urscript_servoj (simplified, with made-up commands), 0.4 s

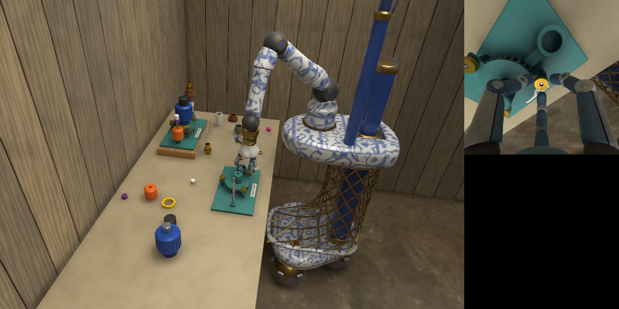R joints -17 44 24 120 -43 25 -120, 371 233 77, 0 -1 -100, -97 -24 1, 31, tips 0 -24 146, 21 12 146, -20 12 146. Torso joints 594. Base. Camera 293 1491 1042, 10 -81 -57, -99 -14 3
servoj([-0.2884, 0.7753, 0.4179, 2.0866, -0.7438, 0.4375, -2.0926])
rq_move(199)
set_thumb([0.000, -0.024, 0.146])
set_index([0.021, 0.012, 0.146])
set_middle([-0.020, 0.012, 0.146])
set_torso([0.594])
set_base([0.000, 0.000, 0.0000])

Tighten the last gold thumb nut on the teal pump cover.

servoj([-0.2575, 0.7929, 0.4499, 2.0893, -0.8135, 0.4405, -2.3281])
set_thumb([0.000, -0.024, 0.147])
set_base([0.000, 0.000, 0.0001])
